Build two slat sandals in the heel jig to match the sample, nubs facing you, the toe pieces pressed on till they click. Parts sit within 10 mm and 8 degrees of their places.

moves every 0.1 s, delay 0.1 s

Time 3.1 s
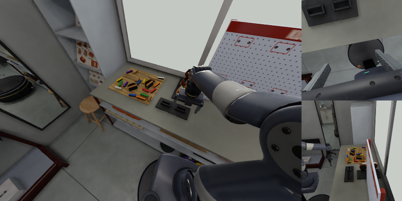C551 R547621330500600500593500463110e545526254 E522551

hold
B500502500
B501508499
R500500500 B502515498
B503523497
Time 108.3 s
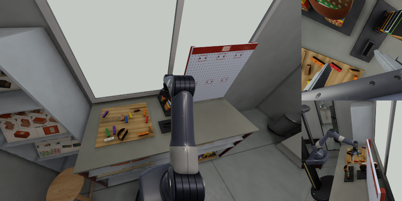C543 R531660410501600493579495439107e531563337 E488543

R451523512501524499500
R453523512501524499500
R455525512502525499500
R456527513503526499500
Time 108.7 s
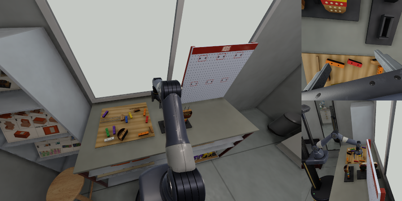C543 R510670416501600493551494414107e521573343 E488543

R457529514504527499500
R457532514504528499500
R461536512504527500500
R467539509503524500500
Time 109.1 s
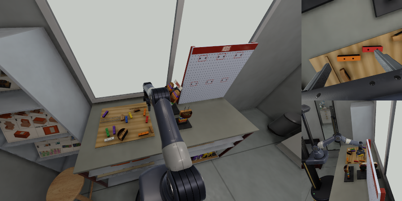C543 R491684422501600497513497401107e510587348 E488543

R479537506502516500500
R490530502502507500500
R497516500
hold
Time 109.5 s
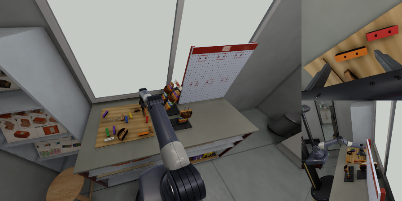C543 R482699424501600500493500400107e504602351 E488543

R501499500500500501500
hold
hold
hold
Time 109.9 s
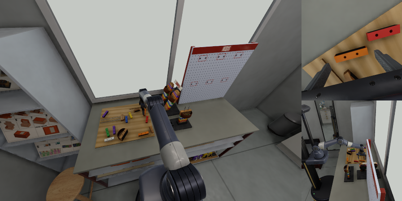C543 R482699424500600500492500400107e504604351 E488543

hold
R502499499
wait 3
R501509500
R502520500
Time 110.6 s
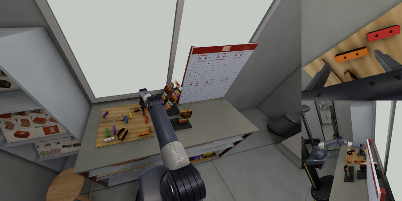C543 R483699424500600500493500400107e504603351 E488543

R502523501
R502518501
R502510500
hold
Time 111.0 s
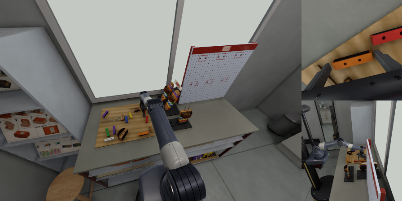C543 R483708425500600500493500400107e504611352 E488543

hold
R500499499501500500473
hold
hold
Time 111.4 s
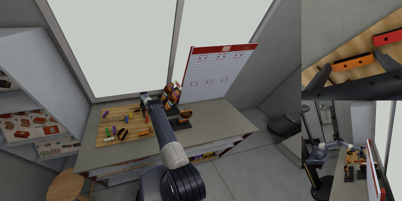C543 R483709425500600500492500400103e504611352 E488543

hold
hold
hold
R501498499
R501490499
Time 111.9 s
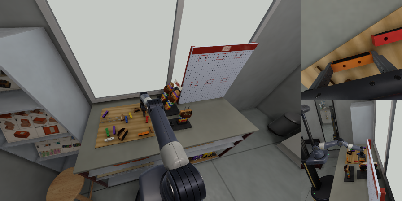C543 R483709425500600501493501400091e504611352 E488543

R502481499
R502473499
R502469500
R501472500
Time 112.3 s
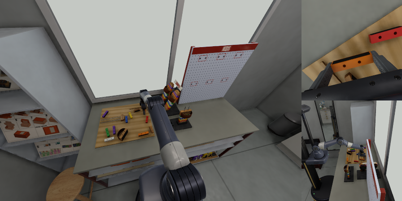C543 R484700425500600501493501400091e505605352 E488543

R501477499
R501487499
R501495499
hold
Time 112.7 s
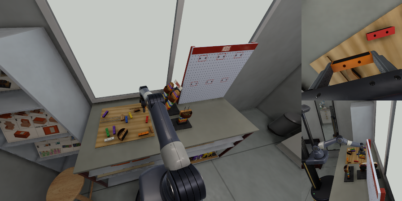C543 R484692425500600501493501400091e505599351 E488543

hold
R513492495500499500500
R526484490500495500500
R537476486500488500500
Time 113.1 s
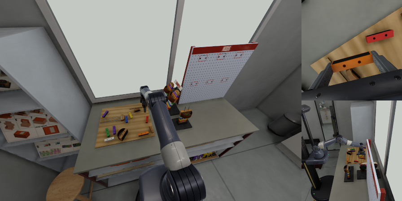C543 R488690424501600501494501400091e506596350 E488543

R542473483499480500500
R546473483499473500500
R545475484499469500500
R547474484500467500500
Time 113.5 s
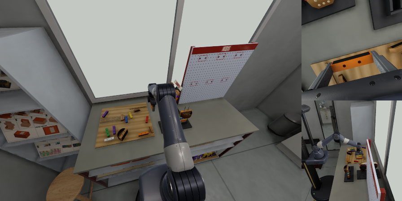C543 R505680417500600500527500404091e515579346 E488543

R547474484500467500500
R547474484499467499500
R546475484499467499500
R545475484500467500500
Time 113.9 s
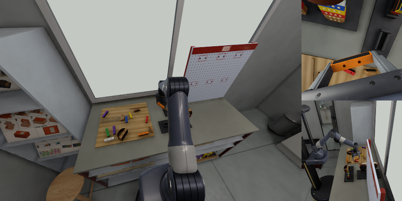C543 R526668410500600500570500429091e526566339 E488543

R544474485500467500500
R543473485499467499500
R542473485499468499500
R543473484500468500500
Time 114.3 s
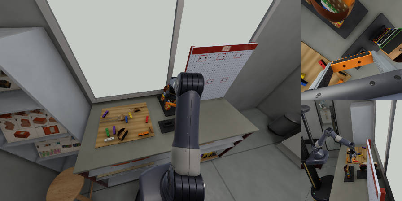C543 R545657404500600500596500472091e536558332 E488543

R544473484500469500500
R545474483500474500500
R544477482499481500500
R535489485500489499500
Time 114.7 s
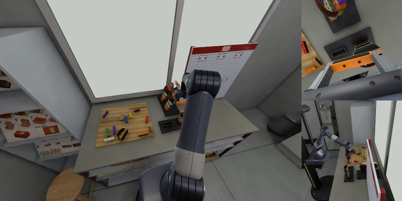C543 R564646397499600500599500513091e544551324 E488543

R525500490500496499500
R514502494
hold
hold
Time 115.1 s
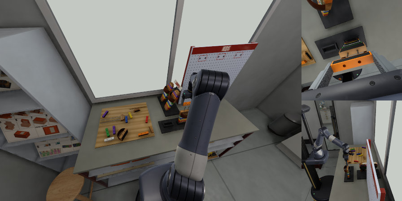C543 R573645393500600500598500520091e548550321 E488543

hold
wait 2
R499500500
hold
R500500499
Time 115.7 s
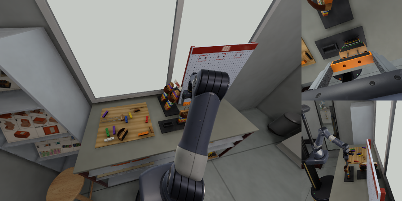C543 R573645393500600500598500519091e548550321 E488543

hold
hold
R501504497
R503509494
R503509496
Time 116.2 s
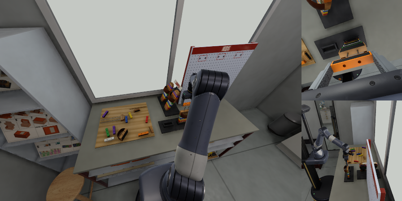C543 R573647393500600500598500519091e548550321 E488543

R501506499
R500507499500499500500
R500508499
R500505499
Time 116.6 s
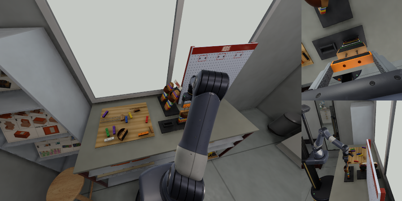C543 R574650392500600500598500520091e549551322 E488543

hold
hold
R500510499
R501520499
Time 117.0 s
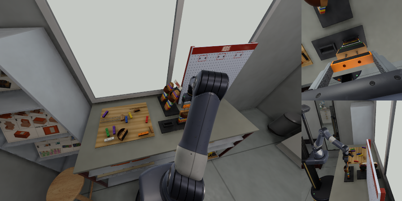C543 R574652392500600500598500520091e549552322 E488543

R501523500
R500518499
R500511499
R500505499500500500514
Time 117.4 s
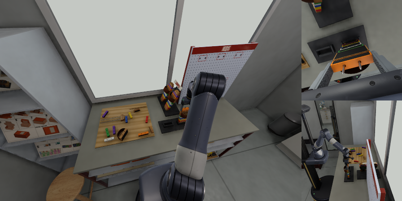C543 R574661392500600500598500520091e550555326 E488543

R500501500500500500512
hold
hold
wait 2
R500486499
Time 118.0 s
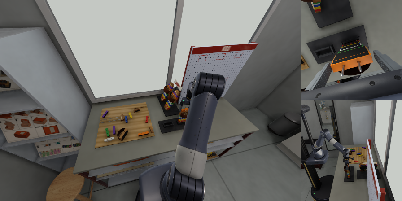C543 R574661392500600500598500520103e551556326 E488543

R497473499500501500500
R489465497499504498500
R478466496497508496495
R465477495496513494500
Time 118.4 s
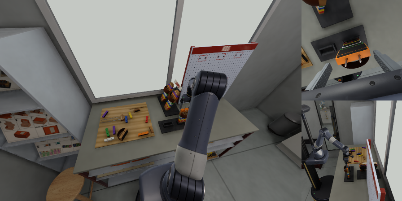C543 R572652392501600499598499518103e548552323 E488543

R453489495495516494500
R448499495496516495500
R447504495496516496500
R449508495497515497500
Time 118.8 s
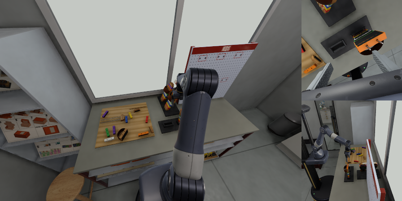C543 R553646390509599492600491496098e537548321 E488543

R448510495497515498500
R449511493498514499500
R450511492498514499500
R450511491498513499500
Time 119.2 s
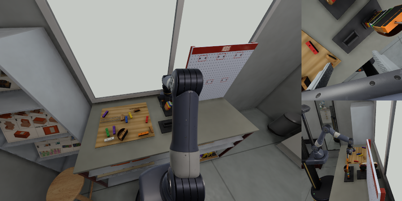C543 R531650388510598485596486475098e527550324 E488543

R449513491498513498500
R451514491499513498500
R452514492500512499500
R452514492500511499500
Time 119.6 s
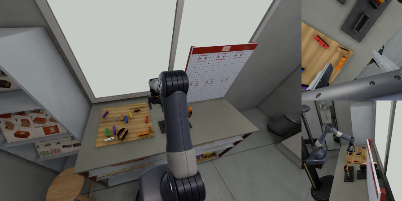C543 R509656385510598480588482456098e517553326 E488543

R452513492501511498500
R451513492502512498500
R450514492503512499500
R451514492503511499500
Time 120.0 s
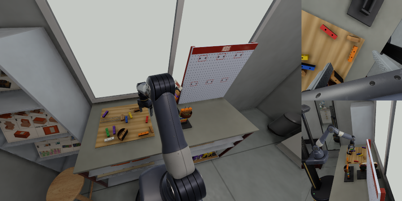C543 R487662382510597480578480441098e506558328 E488543

R450514492503511499500
R449515492504511499500
R449516492504511500500
R451517493505511500500
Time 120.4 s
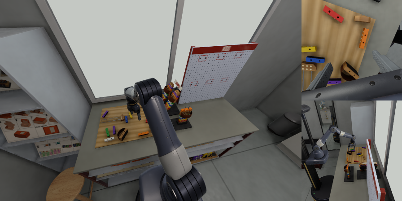C543 R465669379509598483567481428098e494564328 E488543

R452519493505511500500
R452520492506511501500
R452521491506512502500
R453521491506512502500
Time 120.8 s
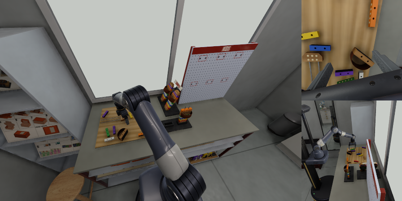C543 R443678376507599489553487416098e482572327 E488543

R455522491506512503500
R457525491506512503500
R462528492506512503500
R475528495504508503500
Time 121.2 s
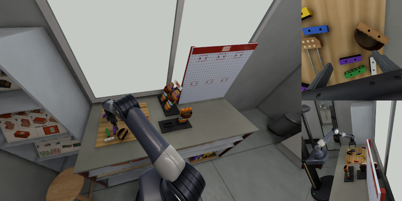C543 R422688373503600497537496407098e471583324 E488543

R489524497502504502500
R497514499
hold
hold
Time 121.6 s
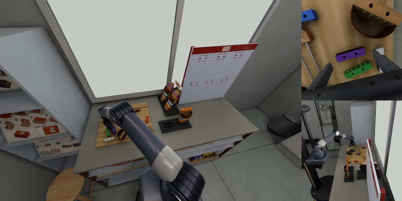C543 R415699371501600500529500404098e466591324 E488543

hold
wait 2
R502499500
hold
hold
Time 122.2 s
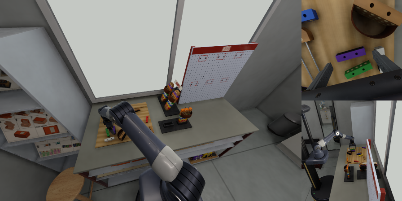C543 R415699371501600500530500404098e466591324 E488543

hold
R503511502500500501500
R503522504
R503525504
R501520502
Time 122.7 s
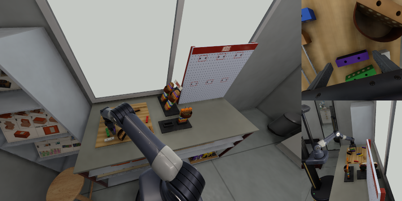C543 R416706373500600500530500404098e466597326 E488543

R501511500
hold
hold
R501499499500500500472
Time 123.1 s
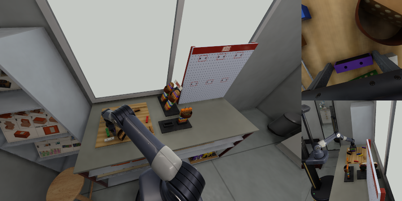C543 R416709373500600500530500404098e465599327 E488543

hold
hold
hold
hold
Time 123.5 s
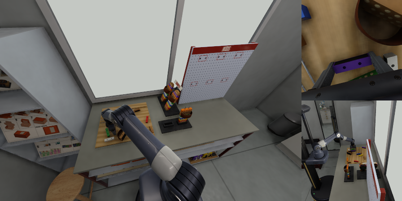C543 R416709373500600500530500404081e465599327 E488543

hold
R501498500
R501490499
R501481498
R501473498
R502469499
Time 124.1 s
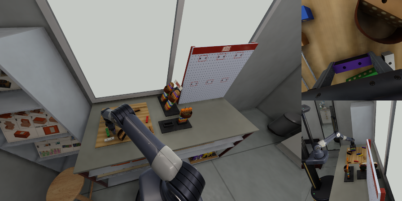C543 R416706373500600500530500404081e466596326 E488543

R501470500
R500476500
R500486499
R500494499
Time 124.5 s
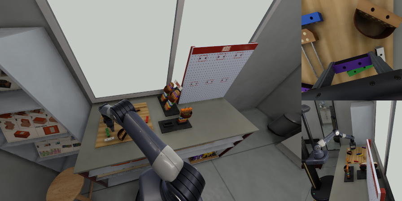C543 R416693373500600500530500404081e468588324 E488543

hold
hold
R515494502500499501500
R530487505500498501500
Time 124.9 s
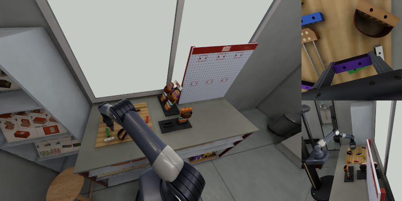C543 R416693373500600500530500404081e468588324 E488543

R542480506500496500500
R548478505500493499500
R552479505500489500500
R554480505499487500500
